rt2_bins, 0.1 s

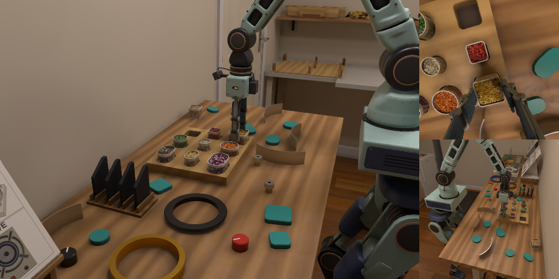R 448 3 60, 0 -1 -100, 1 -100 1, 53. Base. Camera 149 1008 496, 33 -85 -41, -93 -37 0

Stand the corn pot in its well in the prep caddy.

0 128 128 127 128 128 128 175 128 128 128
